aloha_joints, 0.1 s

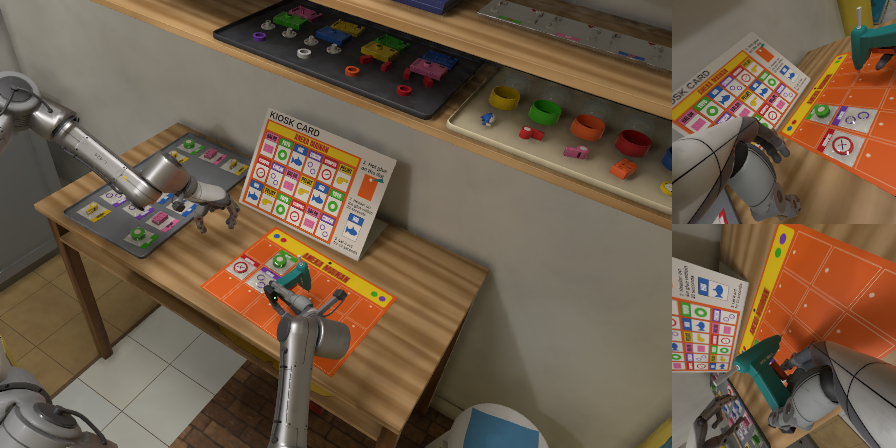R joints 32 47 -21 109 91 -61 116, 651 -137 104, 0 100 4, 45 4 -89, 45, tips 14 25 137, 29 108 136, 8 64 129, -15 64 127. L joints 98 60 -111 113 50 -39 79, 689 151 84, 2 0 -100, -94 33 -1, 54, tips 13 -16 134, 26 -86 136, 7 -86 135, -11 -43 71. Torso joints 612. Base. Camera 93 -716 1063, 58 45 -68, 68 -73 9
[1.716, 1.044, -1.945, 1.973, 0.880, -0.684, 1.381, 0.52, 0.013, -0.016, 0.134, 0.026, -0.086, 0.136, 0.007, -0.086, 0.135, -0.011, -0.043, 0.071, 0.560, 0.825, -0.367, 1.897, 1.590, -1.069, 2.029, 0.44, 0.014, 0.025, 0.137, 0.029, 0.108, 0.136, 0.008, 0.064, 0.129, -0.015, 0.064, 0.127, 0.612, 0.000, 0.000, 0.000]

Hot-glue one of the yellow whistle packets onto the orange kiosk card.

[1.736, 1.197, -2.016, 2.038, 0.947, -0.516, 1.120, 0.52, 0.012, -0.015, 0.134, 0.026, -0.087, 0.136, 0.007, -0.086, 0.135, -0.011, -0.043, 0.071, 0.560, 0.825, -0.367, 1.898, 1.588, -1.068, 2.029, 0.29, 0.022, 0.067, 0.124, 0.029, 0.108, 0.137, 0.006, 0.049, 0.120, -0.012, 0.049, 0.120, 0.612, 0.000, 0.000, 0.000]
